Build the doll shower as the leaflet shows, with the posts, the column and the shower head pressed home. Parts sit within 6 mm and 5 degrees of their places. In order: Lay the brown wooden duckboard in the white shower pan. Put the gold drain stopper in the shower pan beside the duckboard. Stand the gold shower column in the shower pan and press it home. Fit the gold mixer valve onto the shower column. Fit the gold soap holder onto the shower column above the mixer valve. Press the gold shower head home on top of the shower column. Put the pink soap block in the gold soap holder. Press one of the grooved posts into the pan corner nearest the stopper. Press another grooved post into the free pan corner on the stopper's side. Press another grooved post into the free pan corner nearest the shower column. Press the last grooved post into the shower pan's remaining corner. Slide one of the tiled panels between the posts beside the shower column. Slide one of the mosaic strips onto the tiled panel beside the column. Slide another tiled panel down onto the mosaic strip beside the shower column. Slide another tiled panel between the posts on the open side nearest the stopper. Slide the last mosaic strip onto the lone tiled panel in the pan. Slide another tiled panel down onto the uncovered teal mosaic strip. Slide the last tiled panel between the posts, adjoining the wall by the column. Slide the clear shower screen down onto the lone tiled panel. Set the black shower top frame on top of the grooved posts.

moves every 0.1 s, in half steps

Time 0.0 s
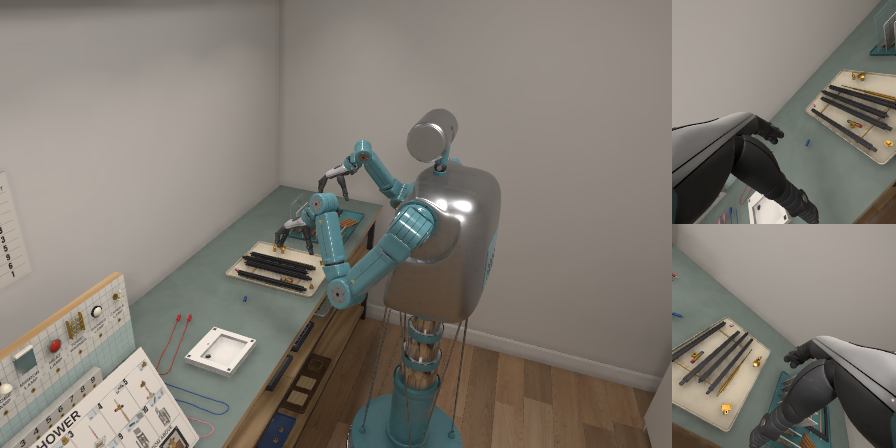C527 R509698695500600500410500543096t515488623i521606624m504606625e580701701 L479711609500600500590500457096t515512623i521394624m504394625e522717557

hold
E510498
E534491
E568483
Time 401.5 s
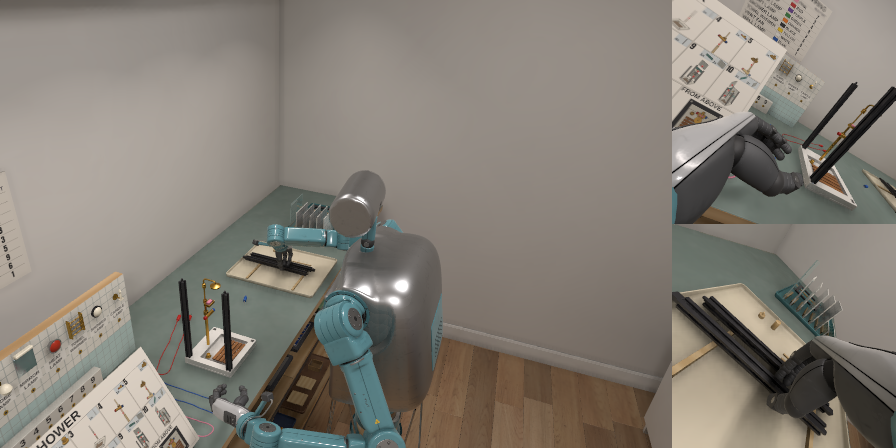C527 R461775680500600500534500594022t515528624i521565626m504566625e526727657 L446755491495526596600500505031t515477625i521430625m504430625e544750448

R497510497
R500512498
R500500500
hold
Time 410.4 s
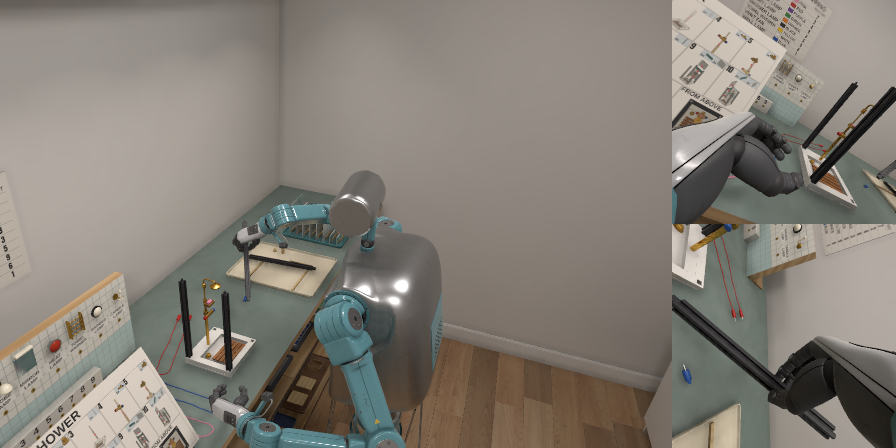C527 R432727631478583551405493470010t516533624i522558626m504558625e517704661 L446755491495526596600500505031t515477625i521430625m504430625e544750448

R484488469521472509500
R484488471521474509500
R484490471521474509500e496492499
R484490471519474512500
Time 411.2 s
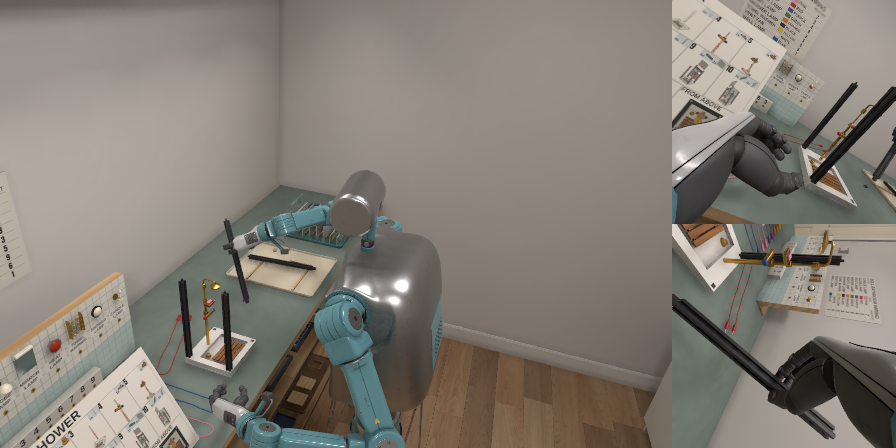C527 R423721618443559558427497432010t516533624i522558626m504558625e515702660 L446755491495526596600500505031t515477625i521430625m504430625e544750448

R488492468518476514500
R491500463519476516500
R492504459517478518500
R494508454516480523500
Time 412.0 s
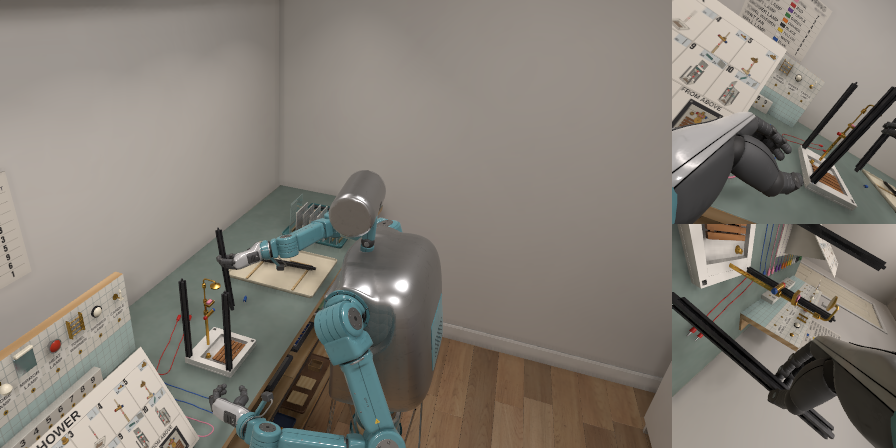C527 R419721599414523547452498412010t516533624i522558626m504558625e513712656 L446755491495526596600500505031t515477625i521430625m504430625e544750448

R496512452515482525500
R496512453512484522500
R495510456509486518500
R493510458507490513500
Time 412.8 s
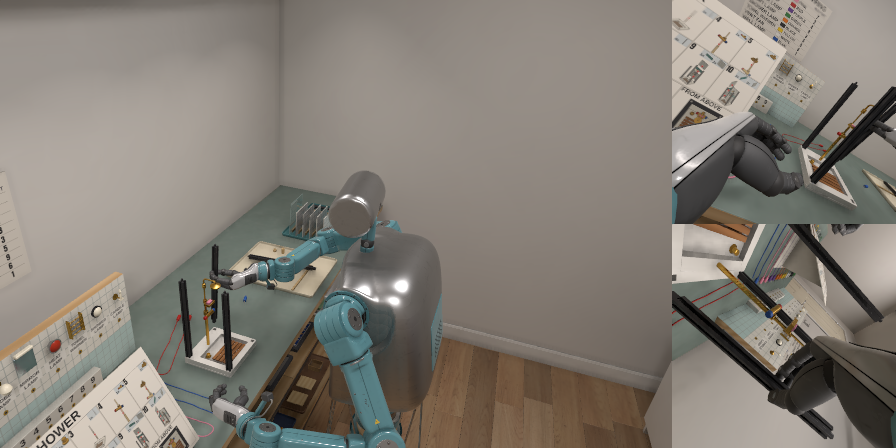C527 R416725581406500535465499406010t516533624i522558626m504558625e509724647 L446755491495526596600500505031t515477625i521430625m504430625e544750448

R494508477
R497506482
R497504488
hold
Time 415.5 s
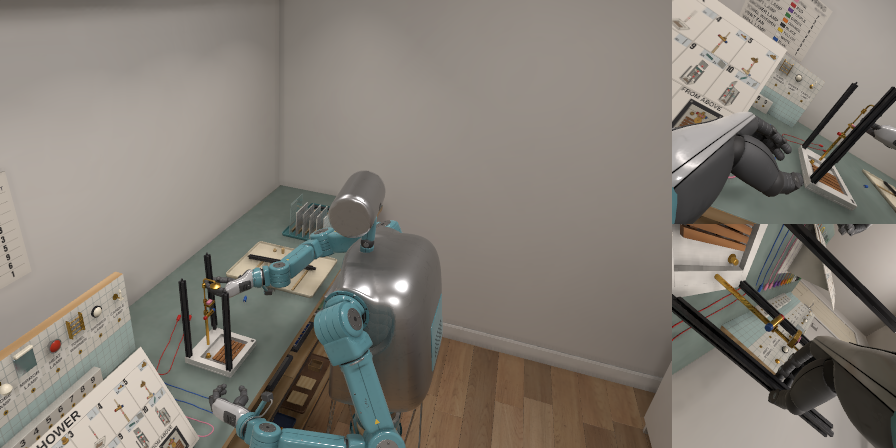C527 R414728575408505538462504408010t515533624i522558626m504558625e503723642 L446755491495526596600500505031t515477625i521430625m504430625e544750448

hold
hold
hold
R504496501
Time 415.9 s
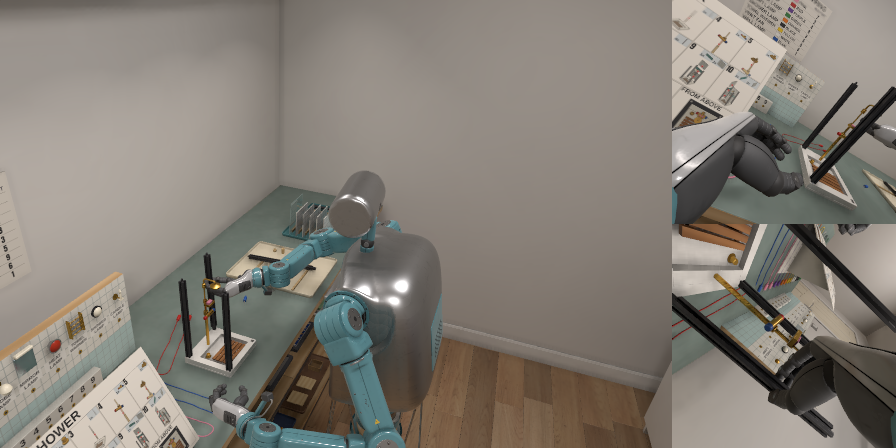C527 R414728575408505538462504407010t515533624i522558626m504558625e503723642 L446755491495526596600500505031t515477625i521430625m504430625e544750448

R506494500
hold
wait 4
R498502500
R498504500
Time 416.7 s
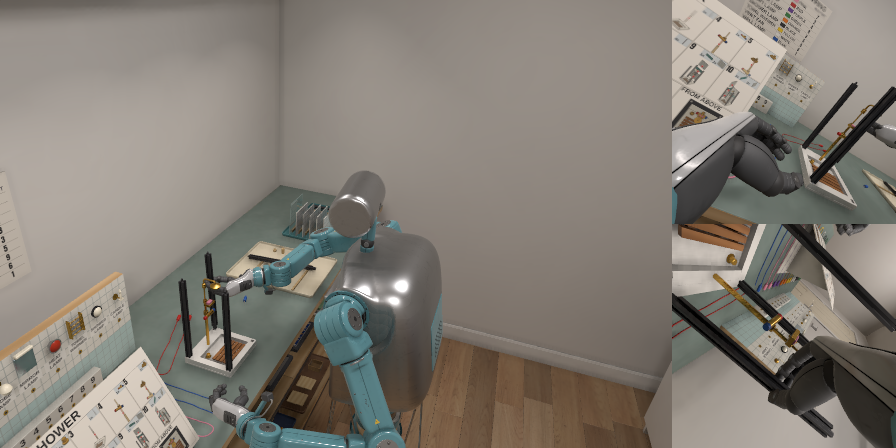C527 R414728575408505538462504407010t515533624i522558626m504558625e503723642 L446755491495526596600500505031t515477625i521430625m504430625e544750448

hold
hold
R498500500
hold
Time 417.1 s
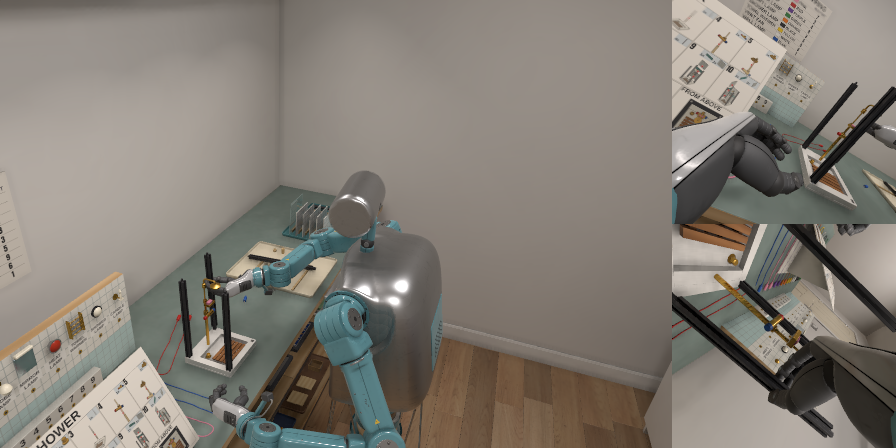C527 R414728575408505538462504407010t515533624i522558626m504558625e503723642 L446755491495526596600500505031t515477625i521430625m504430625e544750448

hold
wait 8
R500502500
R500504500
R500506500
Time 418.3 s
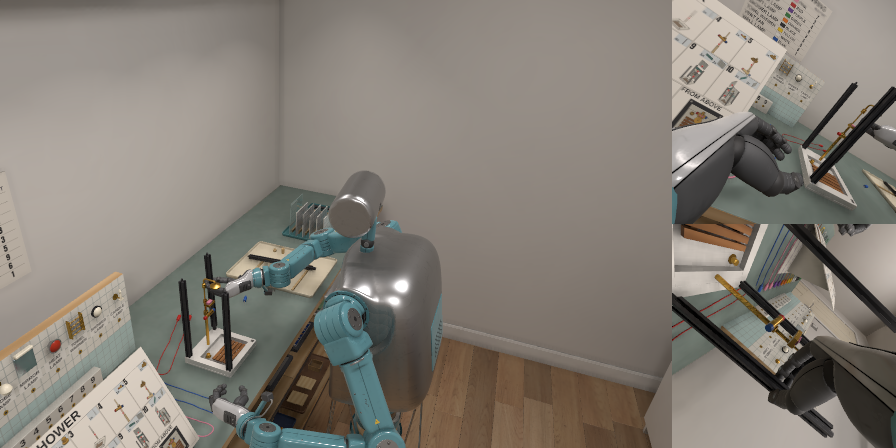C527 R414729575408505538462504408010t515533624i522558626m504558625e503723642 L446755491495526596600500505031t515477625i521430625m504430625e544750448

R500508500
R500508500
R500508500
R500508500
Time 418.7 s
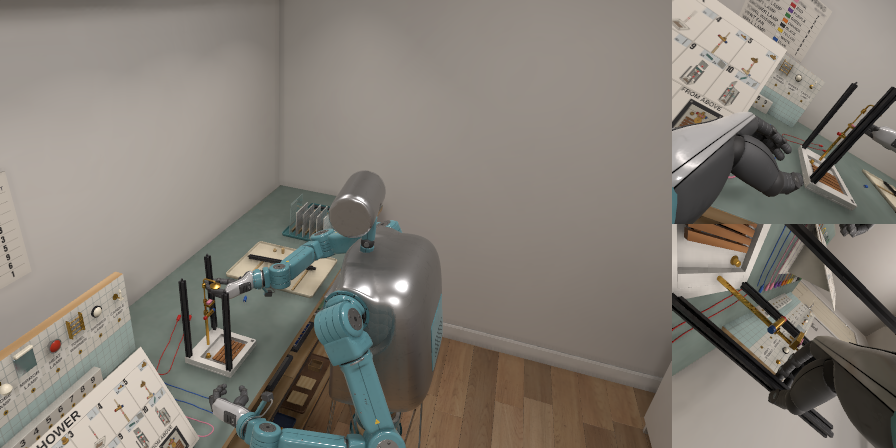C527 R414730575408505538462504408010t515533624i522558626m504558625e503724642 L446755491495526596600500505031t515477625i521430625m504430625e544750448

R500510500
R500500500t504523491
R500496500
hold
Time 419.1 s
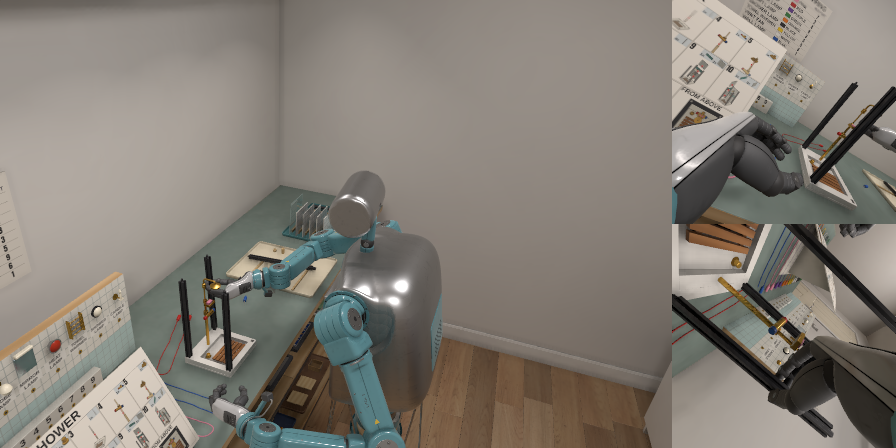C527 R414730576408506538462504408010t516533624i522558626m504558625e503724642 L446755491495526596600500505031t515477625i521430625m504430625e544750448

hold
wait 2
R503498505497500503500
R504498509493500504500
R504498507
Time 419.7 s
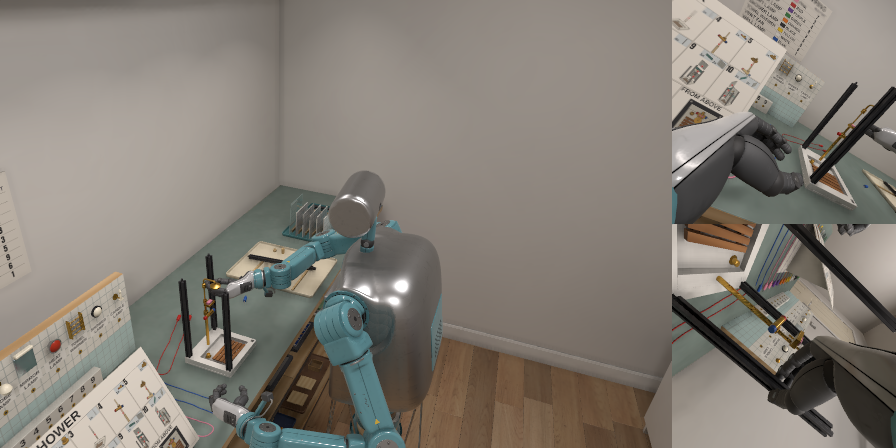C527 R414730577408505538462501407010t516533624i522558626m504558625e505725642 L446755491495526596600500505031t515477625i521430625m504430625e544750448

R501498504
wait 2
R500500500
R500502500
R500506500
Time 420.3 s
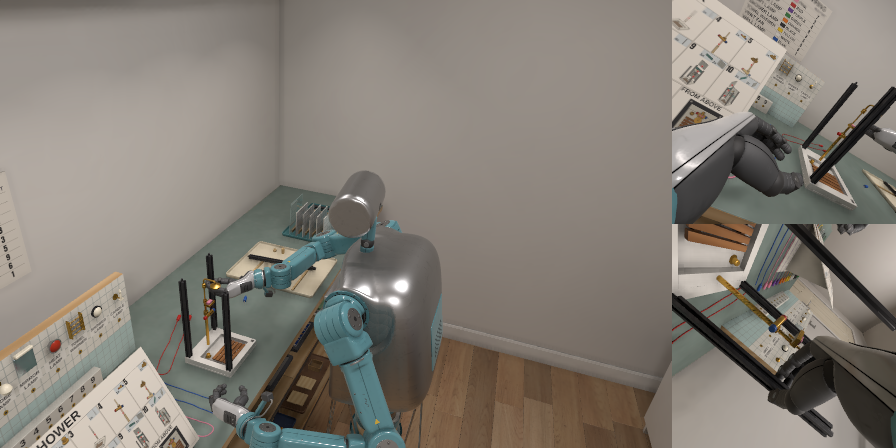C527 R414730577408505538462501407010t516533624i522558626m504558625e505726643 L446755491495526596600500505031t515477625i521430625m504430625e544750448

R500508500
R500510500
R500512500
R500514500
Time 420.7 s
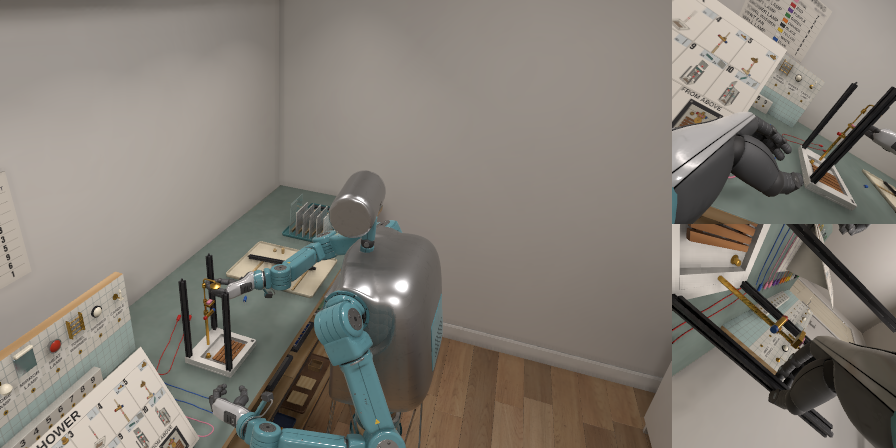C527 R414731577408504538462501407010t515533624i522558626m504558625e506726642 L446755491495526596600500505031t515477625i521430625m504430625e544750448

R502514500
R502516500
R500518500
R500520502
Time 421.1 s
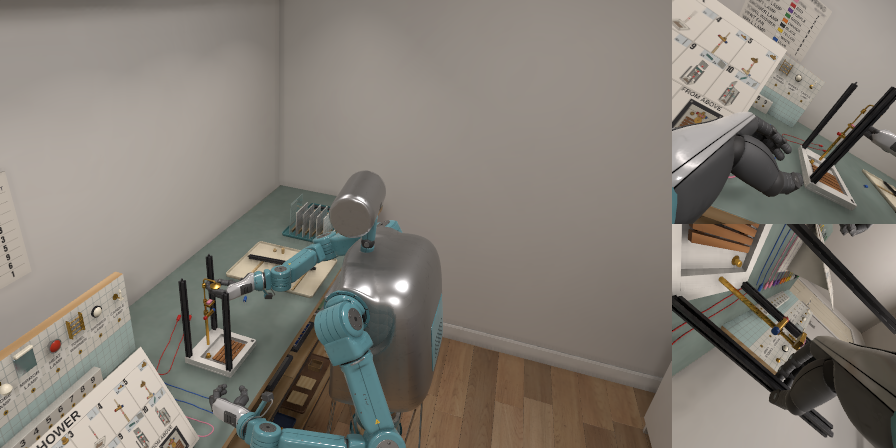C527 R414731577407504538462500407010t514533624i522558626m504558625e506727642 L446755491495526596600500505031t515477625i521430625m504430625e544750448

R500522502
R500522502
R500522500
R502522500
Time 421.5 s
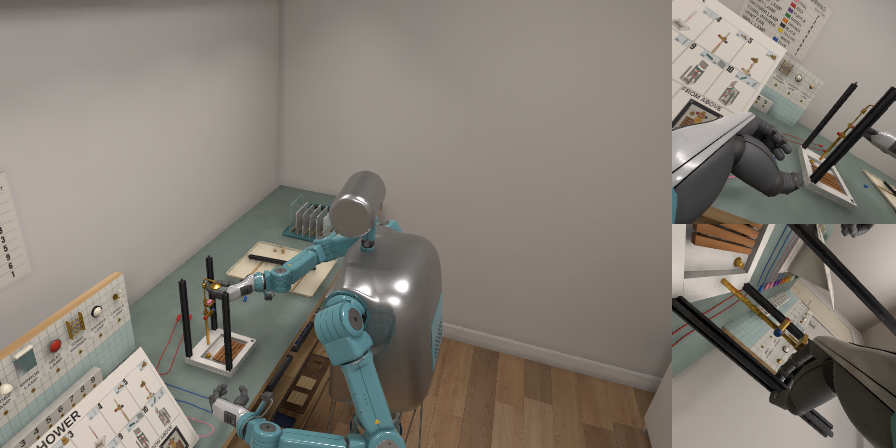C527 R414732577407503538462500407010t514533624i521558626m504558625e506728642 L446755491495526596600500505031t515477625i521430625m504430625e544750448

R502524501t507523492m501492496
R500526502
R500528502
R500530502
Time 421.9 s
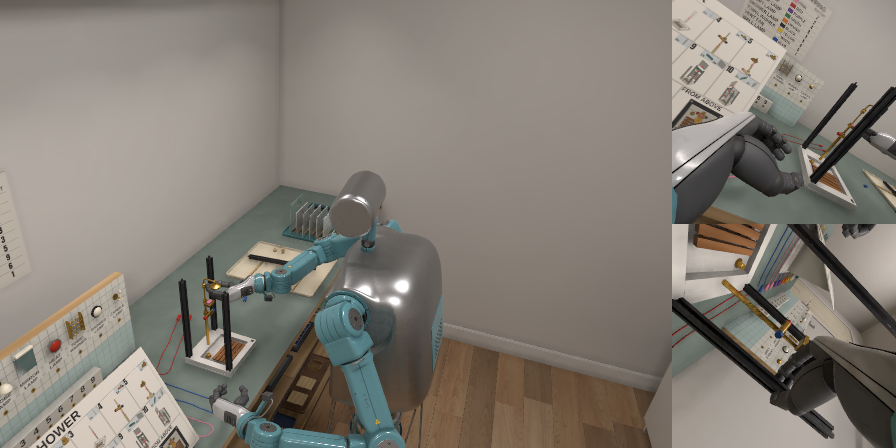C527 R414733577407503538462500407010t512533624i521557626m505558625e507729642 L446755491495526596600500505031t515477625i521430625m504430625e544750448

R500530502t505522492m500494497
hold
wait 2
R499524502
hold
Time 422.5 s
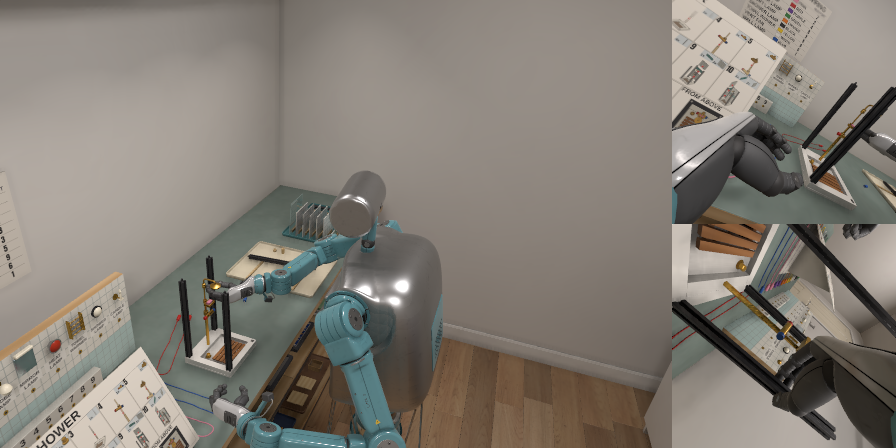C527 R414734576407503537463500407010t508533624i521557626m505558624e507729641 L446755491495526596600500505031t515477625i521430625m504430625e544750448

R500524502
R500522502
R501520504
R501516504
R501514504
R499512502
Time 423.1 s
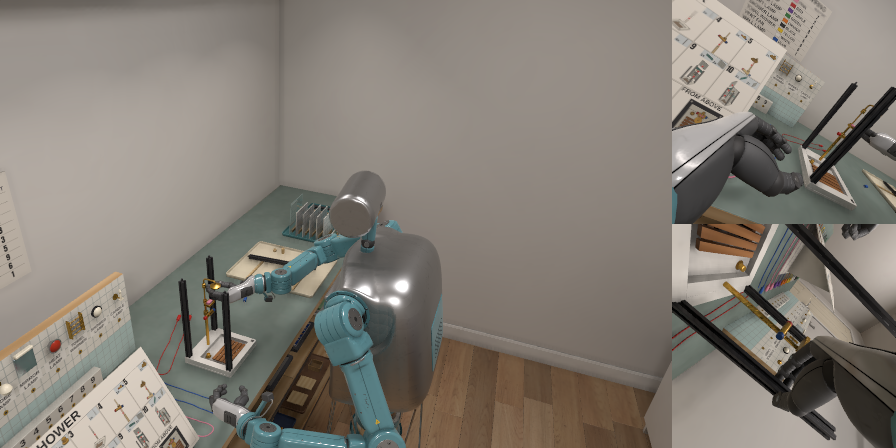C527 R415734577407504537463500407010t509533624i521557626m505558624e507729642 L446755491495526596600500505031t515477625i521430625m504430625e544750448

R499510502
R500508502
R500506502
R500504502
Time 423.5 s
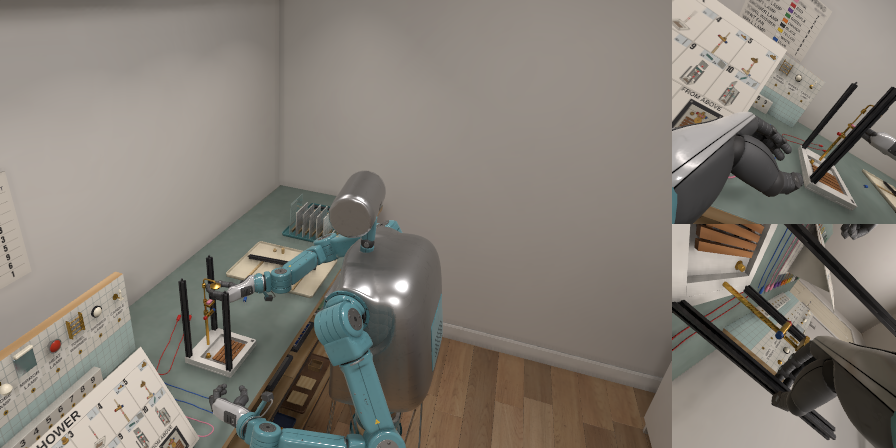C527 R414734577407504537463500407010t510532624i522557626m505558624e507729642 L446755491495526596600500505031t515477625i521430625m504430625e544750448

R500502502
R500500502
R500498502t505522492
R500496500
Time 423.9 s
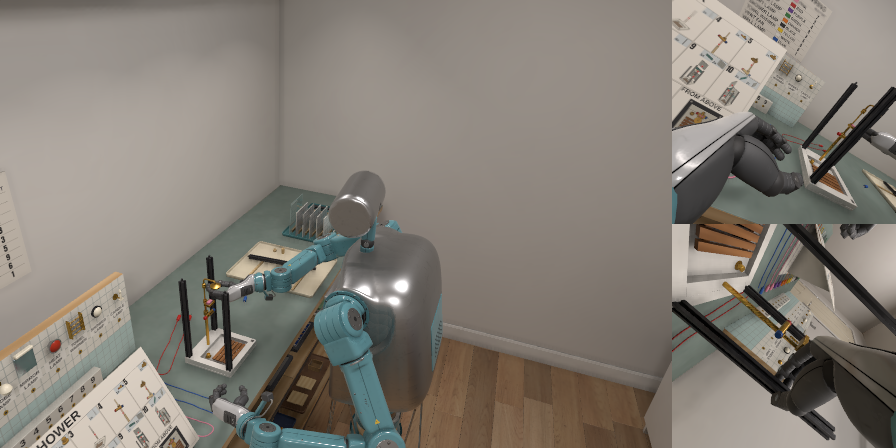C527 R415733577407505538462501407010t511532624i522557626m505558624e507728642 L446755491495526596600500505031t515477625i521430625m504430625e544750448

hold
hold
R500500500
hold
hold
Rt503522492
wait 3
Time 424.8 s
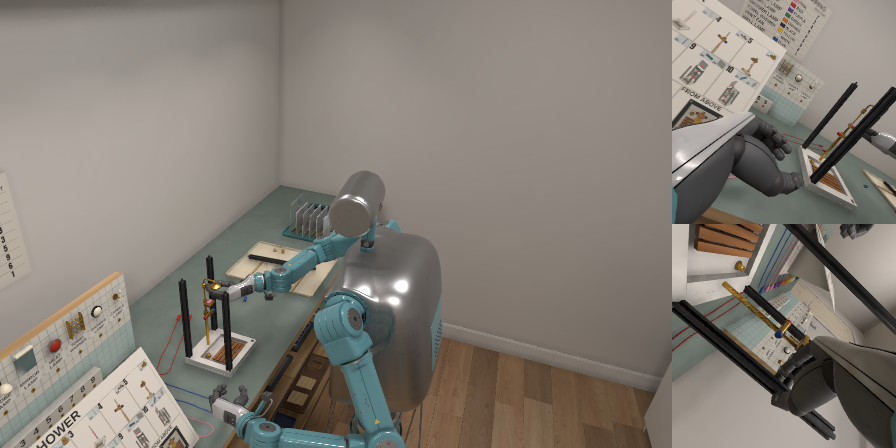C527 R415733577407505538462501407009t510533624i522557626m505558624e506728642 L446755491495526596600500505031t515477625i521430625m504430625e544750448

R502502500500500502500
R502504500
hold
hold
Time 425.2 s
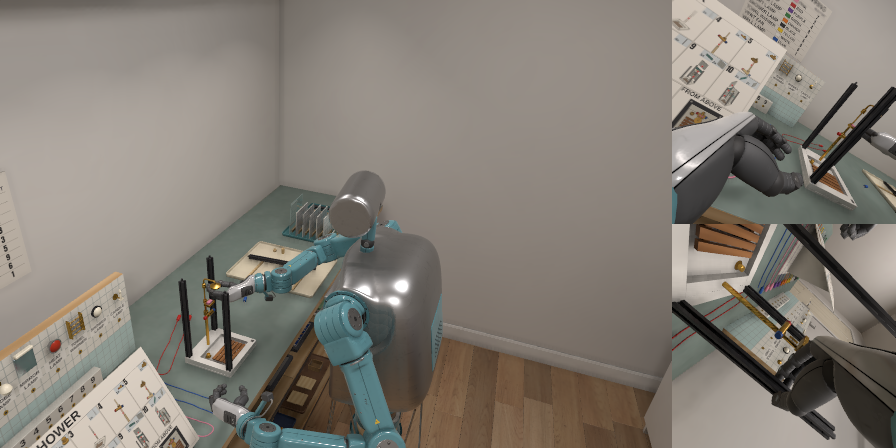C527 R415733577407504537462500407010t509533624i522557626m505558625e507729642 L446755491495526596600500505031t515477625i521430625m504430625e544750448

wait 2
Rt502516495i499489496m500496499
Rt501506499i500496499m500499500
Rt500499500i500501500m500501500
Rt500499500i500501500
Rt501499500i500502500m500502500
Rt501498500i500502500m500503500
Rt502495500i500507500m500506500
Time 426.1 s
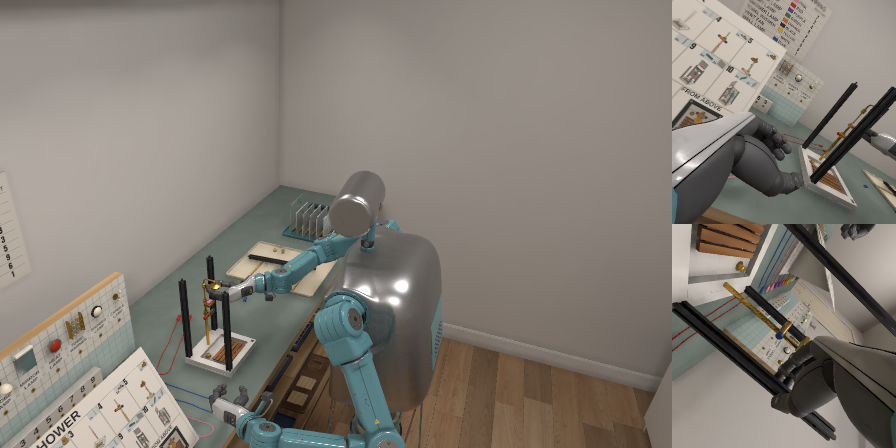C527 R415734577407504538462500407014t509530624i522560626m505560625e507729642 L446755491495526596600500505031t515477625i521430625m504430625e544750448

Rt504492499i499510499m500509500
Rt504495500
Rt504498500
hold
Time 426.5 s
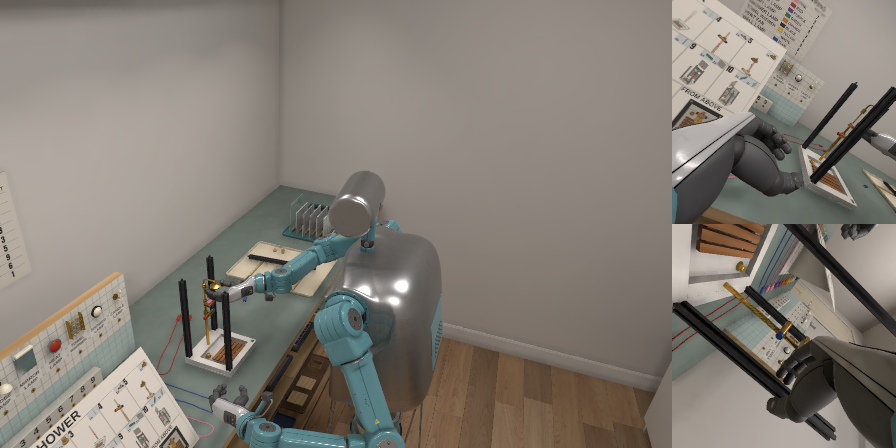C527 R415734577407504538462501407030t513524624i521569625m505569625e507729642 L446755491495526596600500505031t515477625i521430625m504430625e544750448

Rm499501500
hold
hold
R504500499i500499500
R510498498
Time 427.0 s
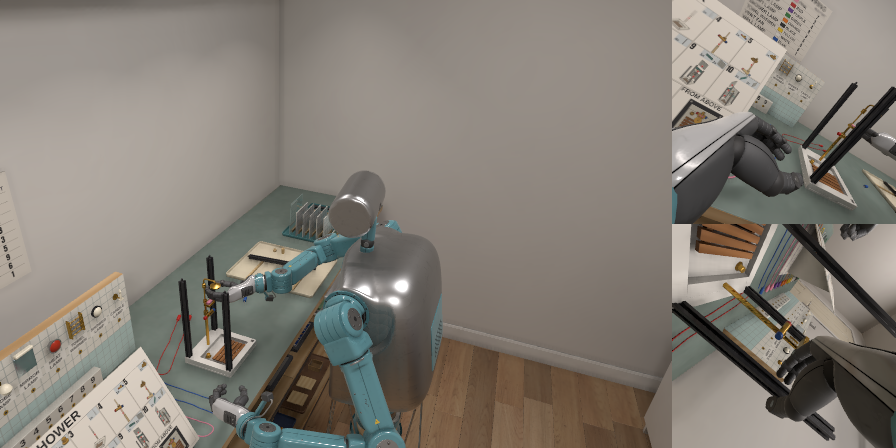C527 R415734577407504538462500407030t514524624i521570625m504570625e507729642 L446755491495526596600500505031t515477625i521430625m504430625e544750448

R516498496
R519498495
R526498495e503498505
R529496501499502496500
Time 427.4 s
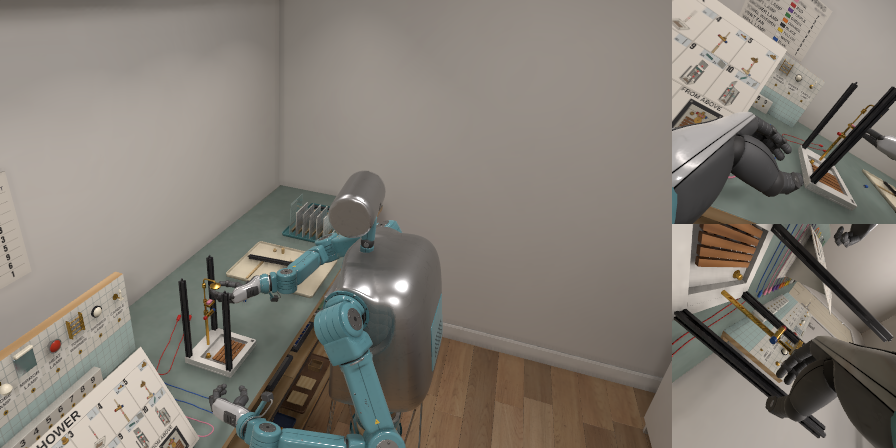C527 R419733576407504538462501407030t514524624i521569625m504570625e508729643 L446755491495526596600500505031t515477625i521430625m504430625e544750448

R532494512495504489500
R533494525492508484500
R532492537488510478500
R531492548485512473500
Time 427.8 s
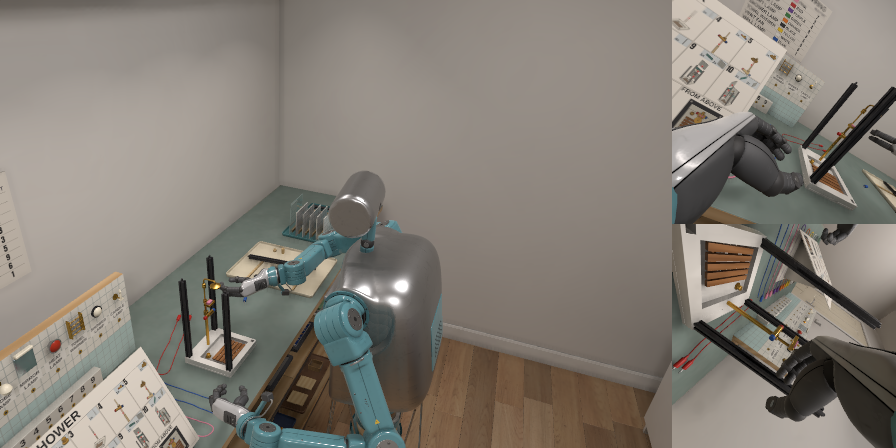C527 R427732582412520542457500410030t515524624i521569625m504570625e511726647 L446755491495526596600500505031t515477625i521430625m504430625e544750448

R527494551482516471500
R522496546481518474500
R514500540480520478500
R509502535479524483500
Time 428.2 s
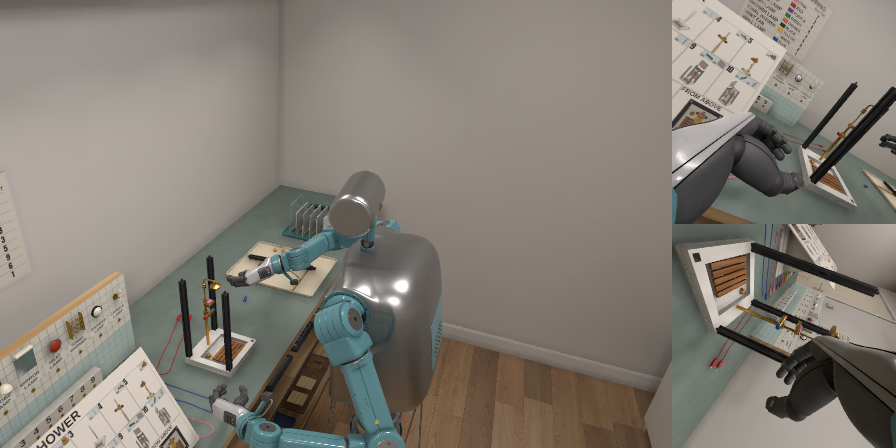C527 R432733592423541549445496417030t515524624i521569625m504570625e513722652 L446755491495526596600500505031t515477625i521430625m504430625e544750448

R508504531478526485500e500496500
R507504529478526485500
R505504530478526487500
R504504530478526487500
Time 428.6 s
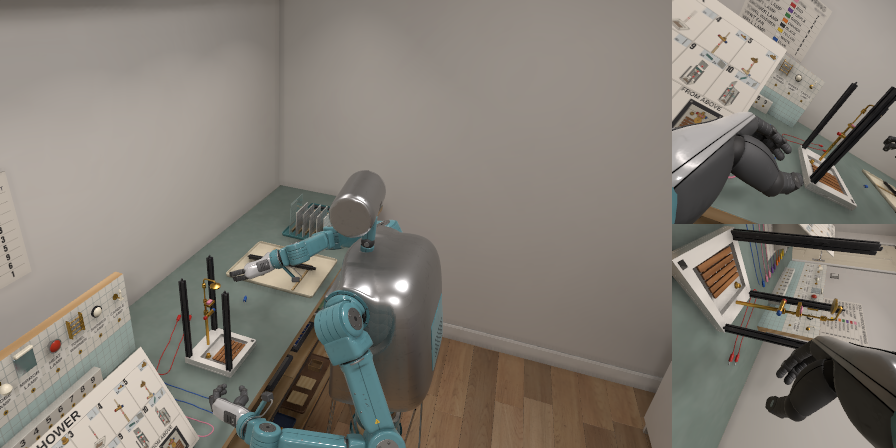C527 R434734598438557554429489430030t515524624i521569625m504570625e514722652 L446755491495526596600500505031t515477625i521430625m504430625e544750448

R504504532478526485500
R504504532476526486500
R504504532476528488500
R504504532478528487500
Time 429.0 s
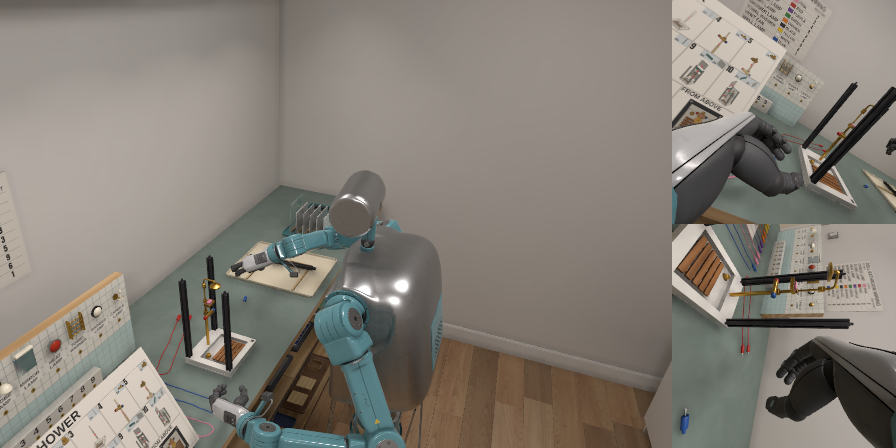C527 R436735605456572553416487448030t515524624i521569625m504570625e514722652 L446755491495526596600500505031t515477625i521430625m504430625e544750448

R504504530478526485500
R504506532478526485500
R505506534478526487500
R505506534478526487500
